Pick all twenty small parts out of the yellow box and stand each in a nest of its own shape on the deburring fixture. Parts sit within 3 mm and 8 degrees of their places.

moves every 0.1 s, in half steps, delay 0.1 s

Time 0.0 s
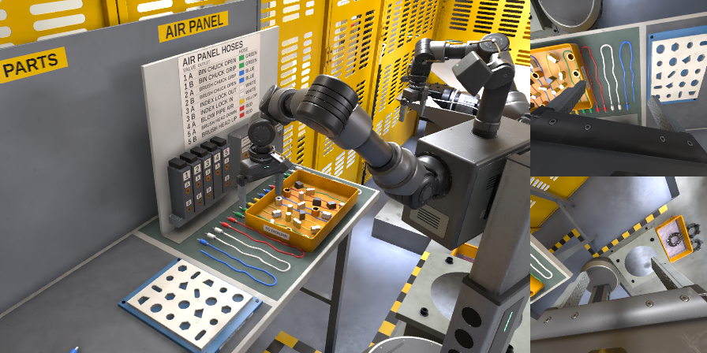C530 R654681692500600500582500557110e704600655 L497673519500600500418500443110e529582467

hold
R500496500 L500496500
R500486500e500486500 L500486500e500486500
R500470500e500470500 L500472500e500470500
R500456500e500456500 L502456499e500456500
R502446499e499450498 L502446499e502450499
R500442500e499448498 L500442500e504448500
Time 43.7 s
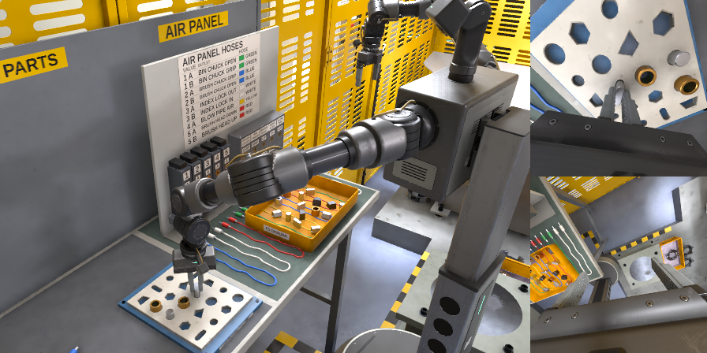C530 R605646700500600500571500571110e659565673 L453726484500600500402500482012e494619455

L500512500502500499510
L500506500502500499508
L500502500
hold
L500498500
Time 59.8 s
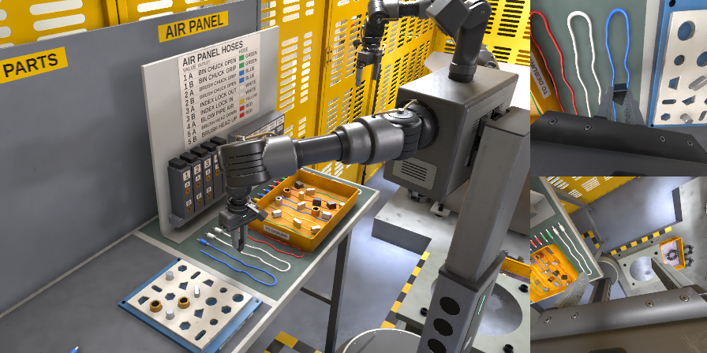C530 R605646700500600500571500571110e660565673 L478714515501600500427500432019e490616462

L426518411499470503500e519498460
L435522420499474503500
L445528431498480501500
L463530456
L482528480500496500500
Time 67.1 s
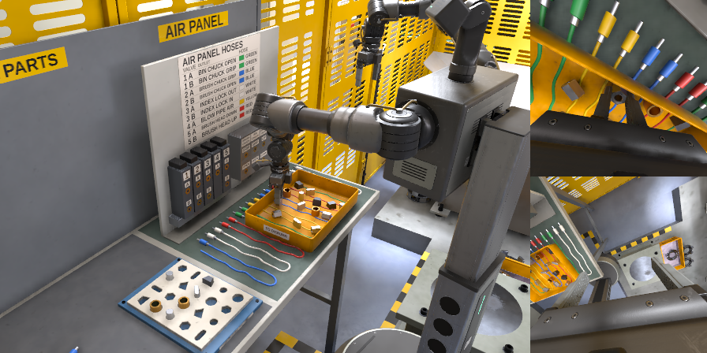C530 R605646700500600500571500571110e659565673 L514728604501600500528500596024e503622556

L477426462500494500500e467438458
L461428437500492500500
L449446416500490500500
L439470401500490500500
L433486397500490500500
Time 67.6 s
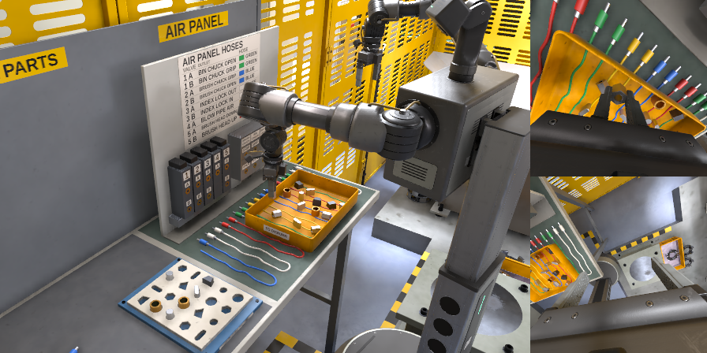C530 R605646700500600500571500571110e659565673 L506714591500600501522499598024e494610544

L433498392497488499500
L434498394497488499500e470490401
L435498396500488500500e475500392
L435498396500490500500e478508384
L436500393500490500500e486512387
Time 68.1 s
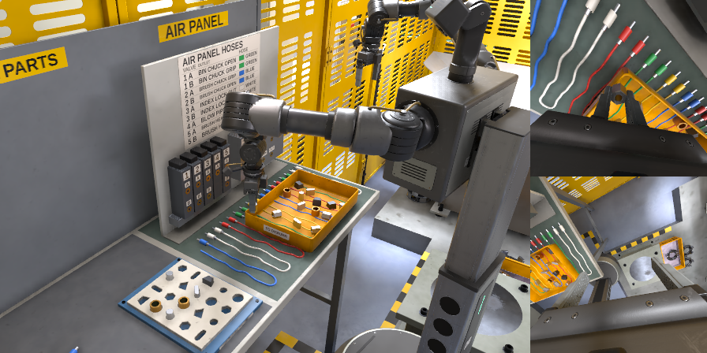C530 R605646700500600500571500571110e659566672 L490713566500600501513499599024e485608518

L434498394500488500500
L435502396500488500500e498514394
L435500396500488500500
L435500396498490501500
L435500396498488501500
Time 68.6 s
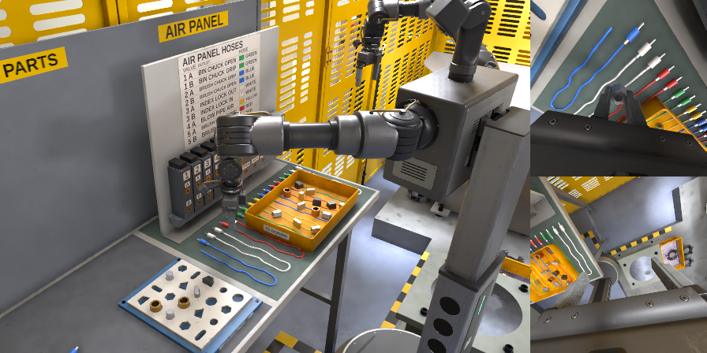C530 R605646700500600500571500571110e659565673 L473713540501600501503499600024e483611491

L434502394500488500500
L435504396500488500500
L434504394500490500500
L435506396498490501500
L435508396499488503500
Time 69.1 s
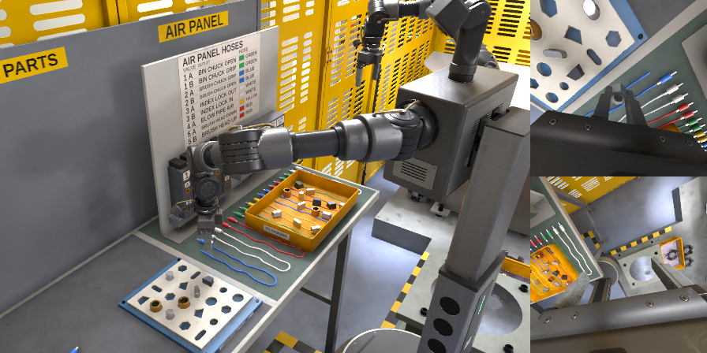C530 R605646700500600500571500571110e660565673 L457714515501600501494499600024e486612473

L436510398499488503500
L435512396500488500500
L436516398500490500500
L439520405500490500500
L448526419
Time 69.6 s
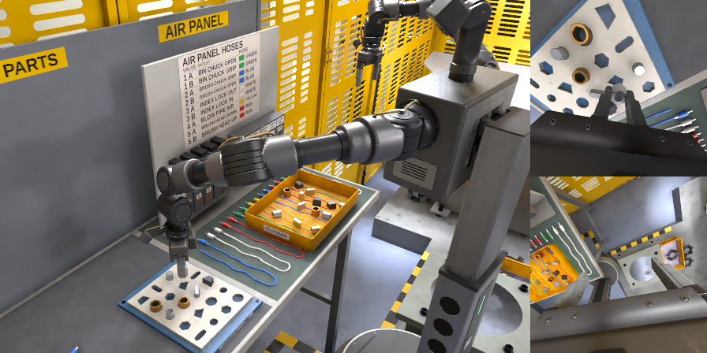C530 R605646700500600500571500571110e660565673 L441717490501600501485499599024e488615466

L466528448499496503500
L483528473
L497516493
L499506498
hold
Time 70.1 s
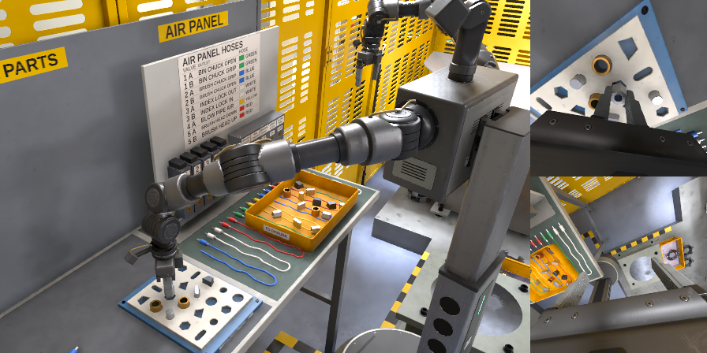C530 R604646700500600500571500571110e660565673 L435723481500600500482500598024e488620469

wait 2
L500506500499500498500
L500512500
L500518500
L502518499
L500516500
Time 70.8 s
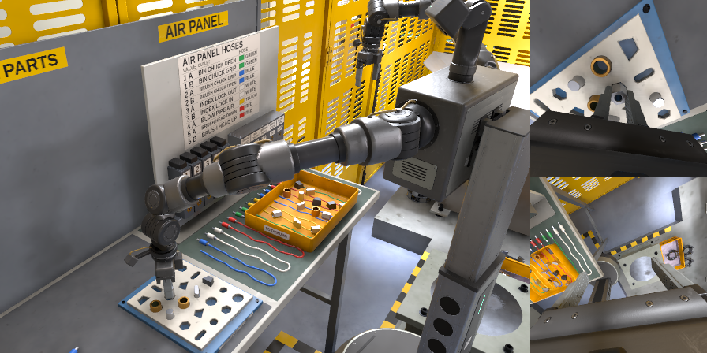C530 R605646700500600500571500571110e659565673 L435725481501600500482500598024e487622471

L500512500500500500510
L500506500500500500508
hold
hold
L500498500
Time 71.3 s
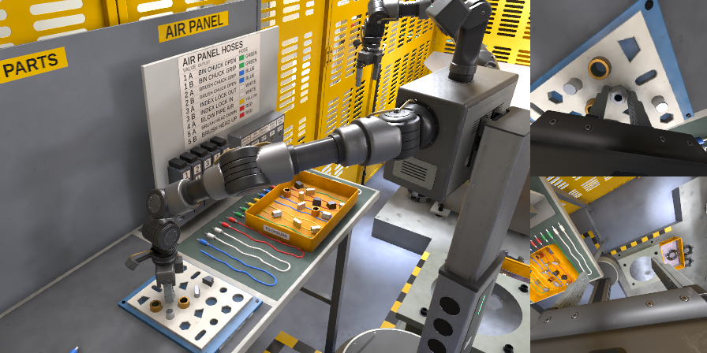C530 R605646700500600500571500571110e659565673 L435728481501600500482500598032e487624473

L500488500
L503472501
L504446505
L511432515
L532446544502498495500
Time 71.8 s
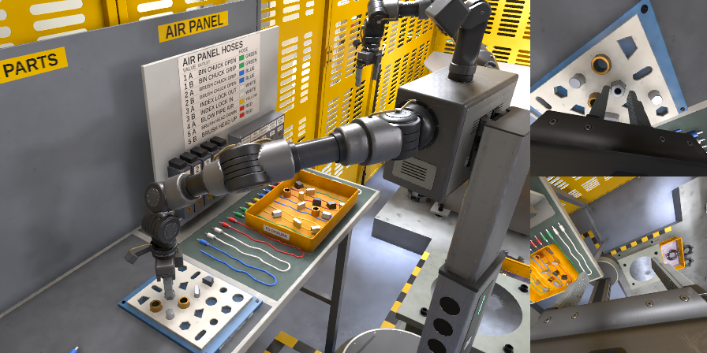C530 R604646700500600500571500571110e659565673 L435721481501600500482500598032e488621470

L556476575504496489509
L570496595505496487500
L571500601505496487500
L570500600505496487500
L572500601506494484500
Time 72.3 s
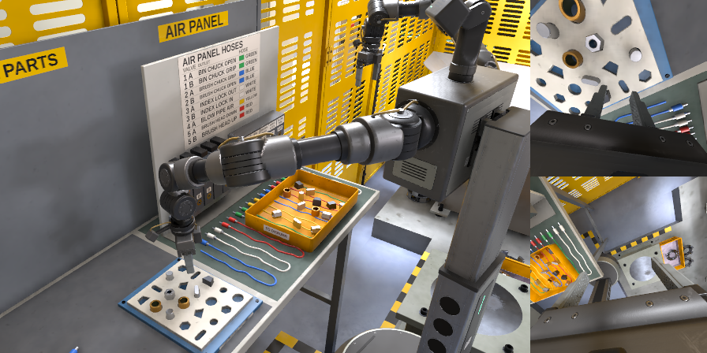C530 R605646700500600500571500571110e659565673 L449716500509600503479499598041e488616468

L574500600506494484500
L572500599506494484500
L572500599506496484500
L572500599506496484500
L572500599504494485500
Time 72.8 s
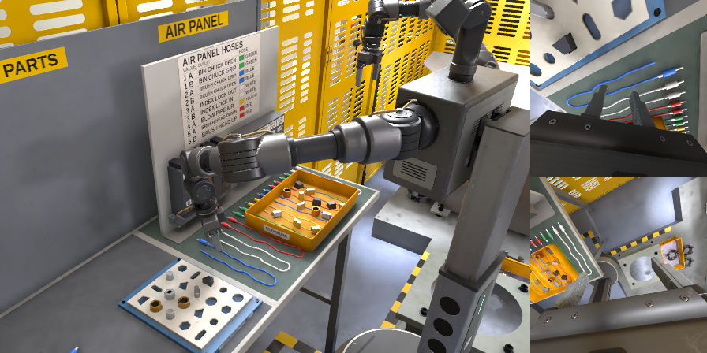C530 R605646700500600500571500571110e659565673 L467716524521598508475498597041e486618475

L572500599504494485500
L572500599504494485500e492508557
L570500600506496484500
L572500601506496484500
L572500599504496485500
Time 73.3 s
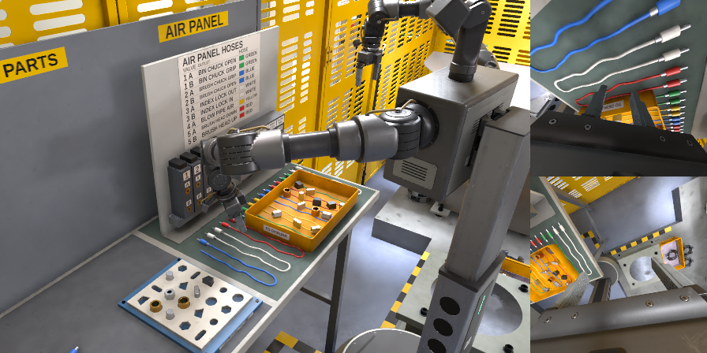C530 R605646700500600500571500571110e659565673 L484716548532594512470498595041e484621488

L572500601504494485500
L572498599504494485500
L572500599506494484500
L569504598505496487500
L560516584504496489500
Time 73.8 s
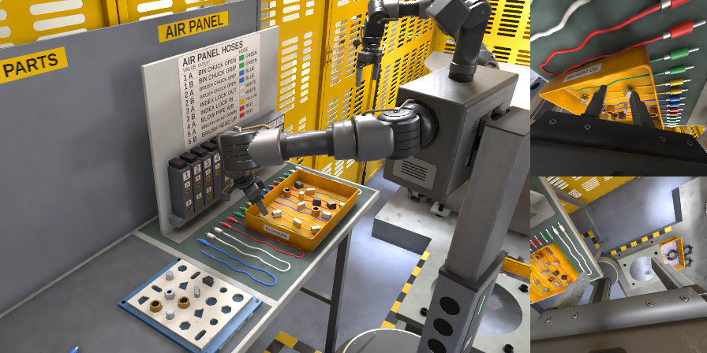C530 R605646700500600500571500571110e659565673 L502716572543589516466499594041e484627504

L548524568501498493500e513526560
L529530537e510520540
L511528515502500499500e506514517
L500520500
L499508498
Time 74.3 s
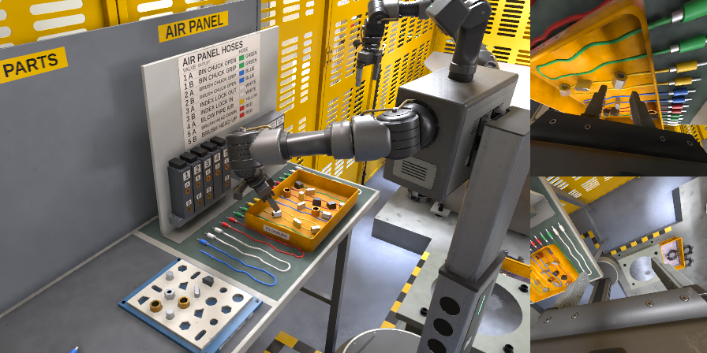C530 R605646700500600500571500571110e659565673 L510722583547587518465500594041e487633516

hold
hold
hold
hold
L500514500
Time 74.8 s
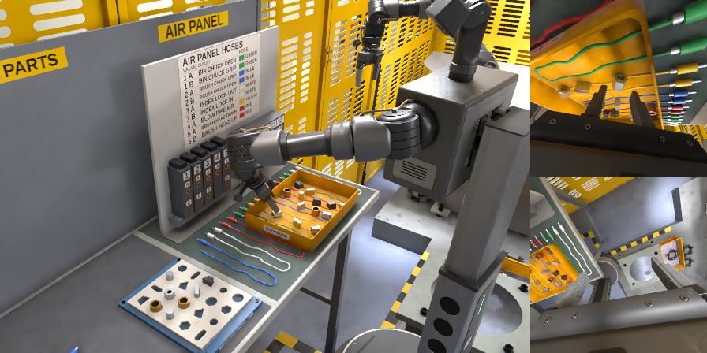C530 R605646700500600500571500571110e659565673 L510722583547587518465500594041e487633516

L500528500
L502538499
L500538500
L500530500
L500518500500500500460
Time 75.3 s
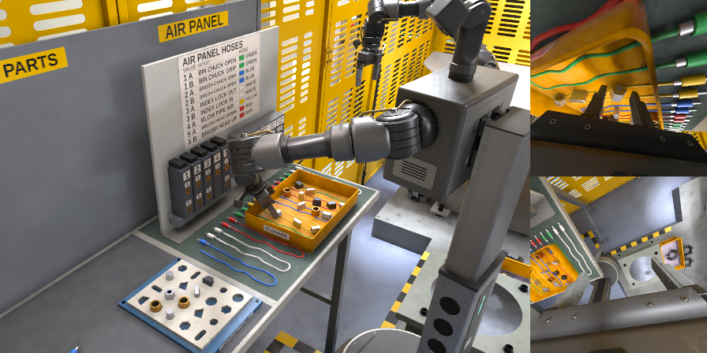C530 R605646700500600500571500571110e659565673 L510729583547586518465500594041e488637518

L501508497
L499504498
hold
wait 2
L500500500
L500488500
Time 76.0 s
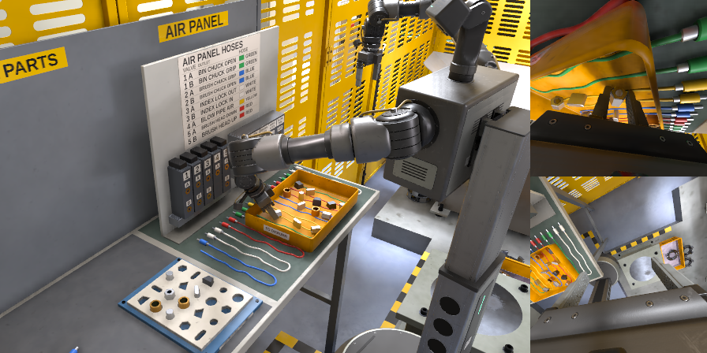C530 R605646700500600500571500571110e659565673 L510731583547586518465500594027e489638518

L498470496499500503500
L490442489497500512500
L481420478494502525500
L460414459491504537500
L446424442490504545500
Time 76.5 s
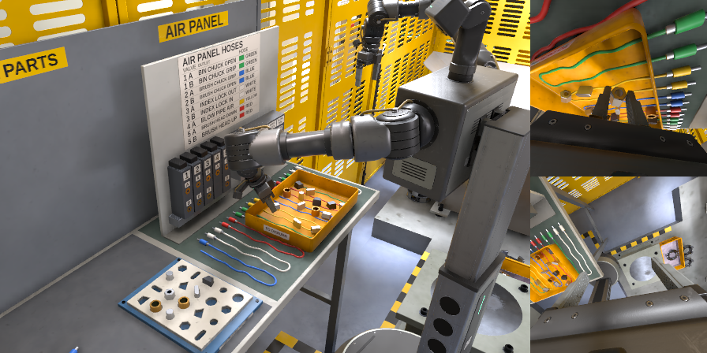C530 R604646700500600500571500571110e659565673 L507720581537592516465498594027e486632514

L430450427489504547500e486438458
L424472419488504548500e491448458
L419490414488504548500
L418496413486504549500
L417500414486504549500
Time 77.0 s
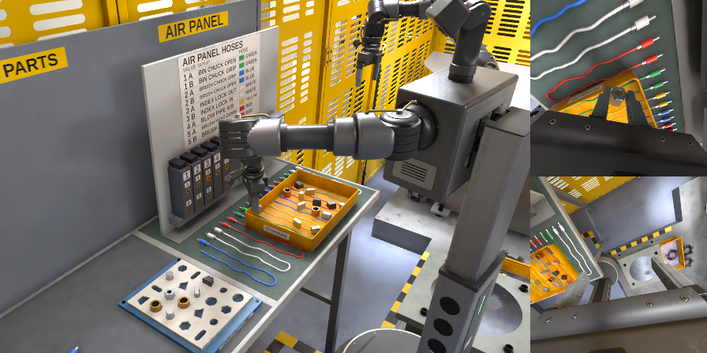C530 R605646700500600500571500571110e659566672 L490711562498600507470493595027e483618504

L417500414486504549500
L416500412486504549500
L418500411486504549500e502500466
L418502413485504547500e501502471
L418504411483504548500
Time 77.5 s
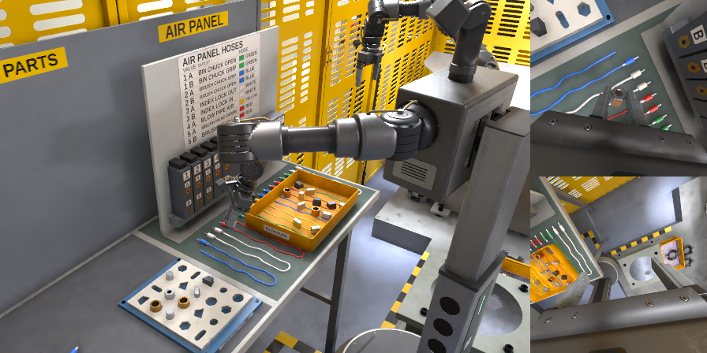C530 R605646700500600500571500571110e659566672 L469710542460591497476493597027e483617494

L418508413483504548500
L418512413484504550500
L416516412484502550500
L418520413483502548500
L426528420485502543500e511540459
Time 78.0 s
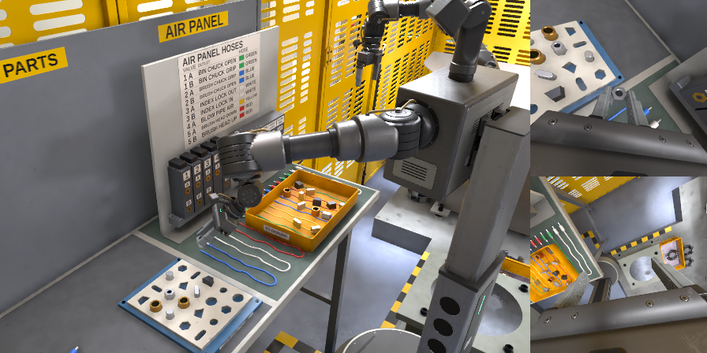C530 R605646700500600500571500571110e660565673 L449713521427567488481497598027e484622487

L438534430488502535500e511534459
L459534451492500521500e508524474
L479530475e505514491
L494518492499502503500
hold
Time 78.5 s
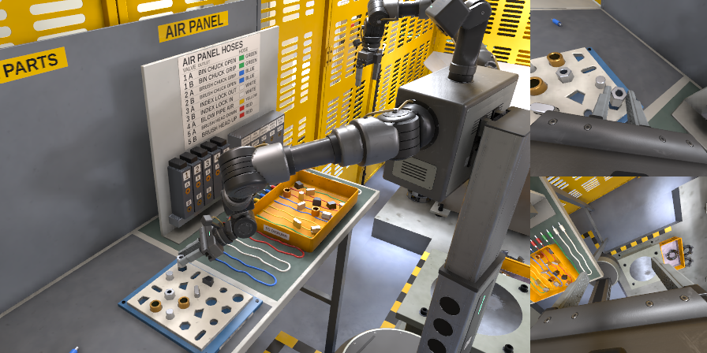C530 R604645700500600500571500571110e660565673 L438720509415551484482500598027e486629481

L501500502
hold
hold
L500508500
L502516499e502512499
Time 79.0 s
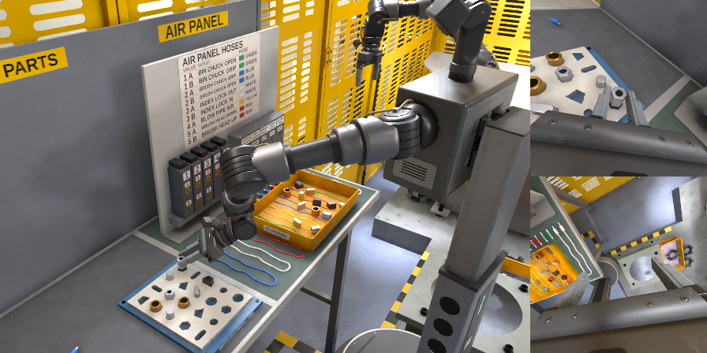C530 R605646700500600500571500571110e659565673 L438721509415550485482500598027e486628481

L502520499e504516498
L502520499e504516498
L500516500
L500512500500500500510
L500506500500500500508
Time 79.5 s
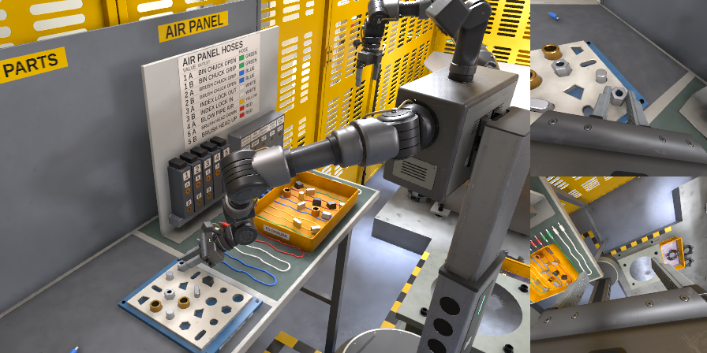C530 R605646700500600500571500571110e659565673 L438725509415550485482500598027e486632482

L500504500
hold
L502498499
L502486499
L504472503
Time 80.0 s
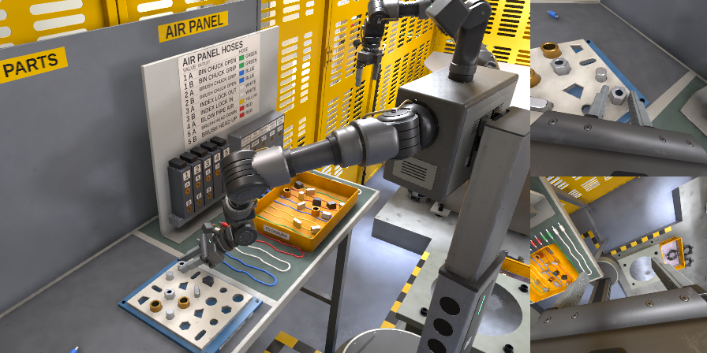C530 R605646700500600500571500571110e659565673 L438726509415550484482501598035e486632482

L524462522505498496500
L543458539506496490500
L544468541506496490500
L533480531505498491500
L525492526504498494500
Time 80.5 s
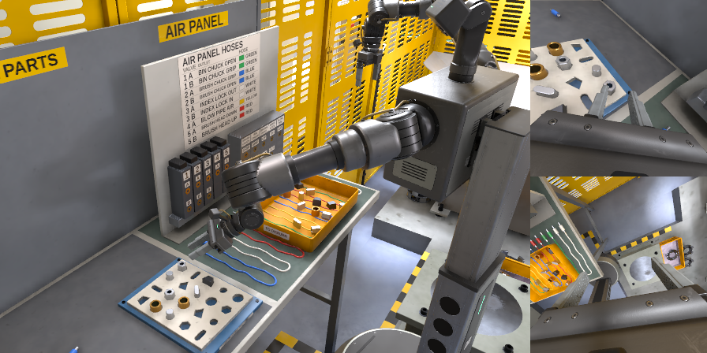C530 R605646700500600500571500571110e659565673 L446717516419556485481498598035e489636477

L525496524504498494500e498518528
L525498524505498493500e493502541
L526498527505498491500e483478561
L527498529505498491500e477448591
L535490536506496488491e475424614
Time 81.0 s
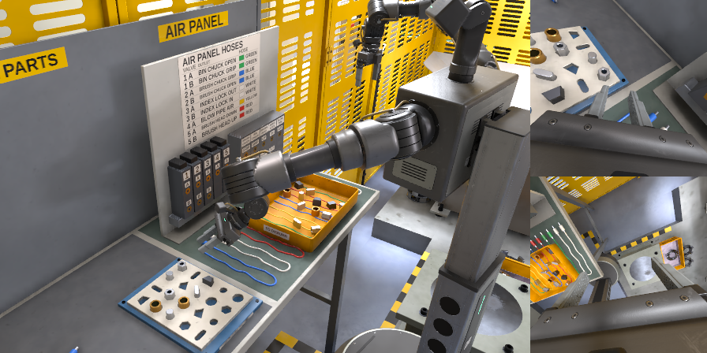C530 R605645700500600500571500571110e659565673 L453717523423562487480495598035e486634489

L556486553509492482500e482418630
L578484571511490477500e495434629
L591488583511488472500e504442620
L596492585513488472500e509442611
L597494587514488469500e516444599
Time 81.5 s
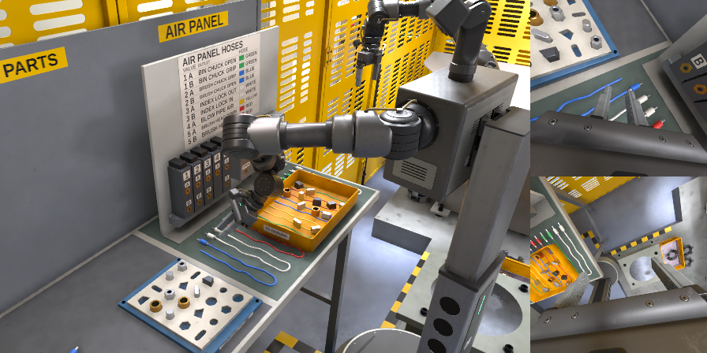C530 R605646700500600500571500571110e659565673 L468714537434574488472490596026e484621512

Re501502502 L597498587514488469500e520452588
L595500588512488470500e523462580
L597498591512488470500e525470570
L599504590511488468500
L598504589511488468500
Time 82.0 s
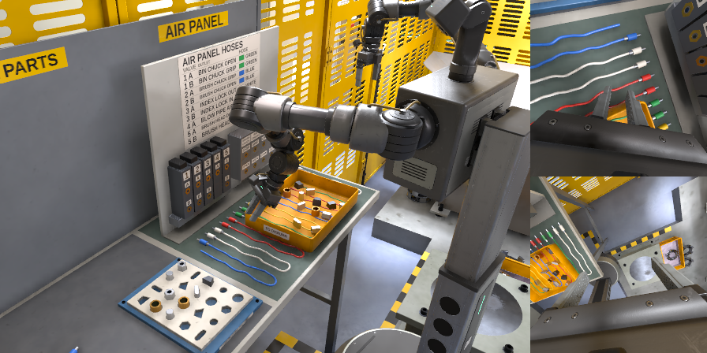C530 R605646700500600500571500571110e660566673 L493713560457590492459489591026e490610536

L595506588511488468500
L595510588512488470500
L595510588510486471500e522514545
L595514588510486469500e527518547
L595518588508488470500e524526542
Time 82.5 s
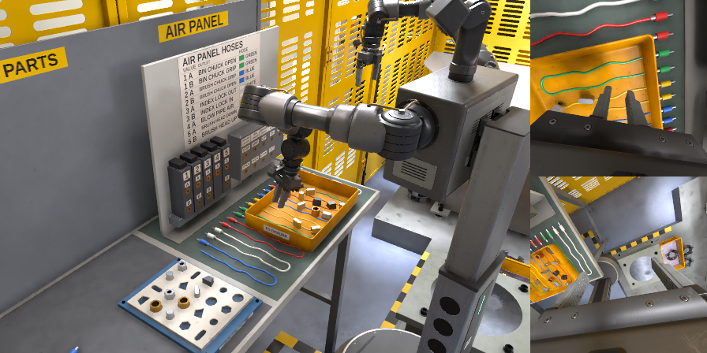C530 R605646700500600500571500571110e660566673 L517716581482598496447493584026e496613547

L589524584509488472500e524542535
L580530575506490475500e524548533
L561530557505492482500
L539530535502496490500
L519522516
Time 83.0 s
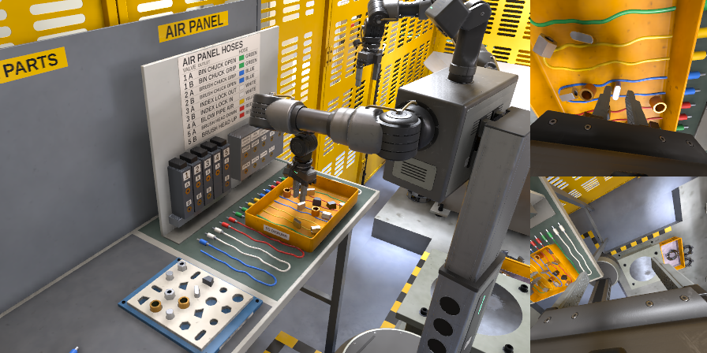C530 R605646700500600500571500571110e660566673 L533722596499600499440500580026e501621554

hold
L502502499
hold
hold
L500514500502500499500
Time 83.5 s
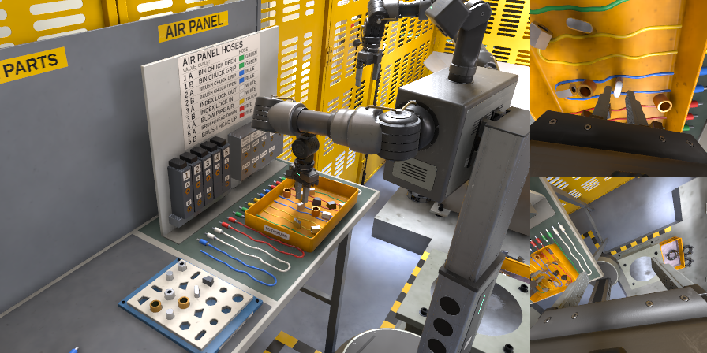C530 R605646700500600500571500571110e659566673 L535724597500600500440500580026e503624556

L502526499
L501532497
L501526497
L499516498
hold
